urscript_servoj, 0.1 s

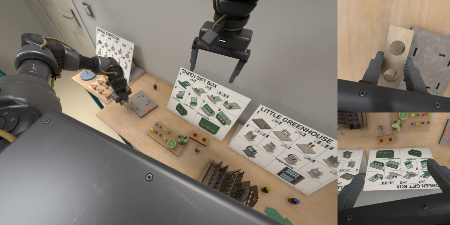R joints 131 -7 -106 89 -69 41 -172, 456 48 514, 0 0 -100, 0 100 0, 110. L joints 78 57 -118 89 -55 -17 14, 462 520 96, 6 20 -98, 95 -30 0, 36. Torso joints 899. Base. Head 25 57. Camera 115 30 781, 49 23 -84, 43 -90 0
servoj([2.2869, -0.1225, -1.8425, 1.5479, -1.2126, 0.7175, -3.0086]) # right
rq_move(0) # right
servoj([1.3604, 0.9995, -2.0525, 1.5484, -0.9595, -0.3011, 0.2442]) # left
rq_move(172) # left
set_torso([0.899])
set_base([0.000, 0.000, 0.0000])
set_head([0.4433, 1.0000])

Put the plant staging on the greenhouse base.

servoj([2.2874, -0.1219, -1.8410, 1.5494, -1.2126, 0.7175, -3.0072]) # right
servoj([1.3784, 0.8455, -2.0180, 1.4068, -1.0144, -0.2367, 0.2247]) # left
rq_move(192) # left
set_base([0.000, 0.000, 0.0001])
